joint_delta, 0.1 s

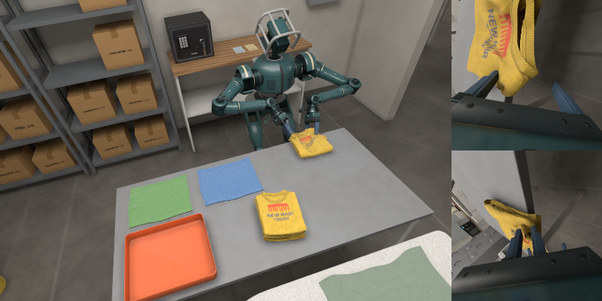R joints 91 46 -103 137 -147 64 7, 431 -70 842, 67 35 -66, -70 -2 -72, 19. L joints 64 47 -87 134 -155 70 -3, 426 79 785, 65 -32 -69, -74 -2 -68, 110. Torso joints 255. Base. Camera 1484 -670 1818, -72 14 -68, 27 96 -9

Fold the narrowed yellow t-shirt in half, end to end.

R512514508528518515500500 L506500504499512501497499 B500500500
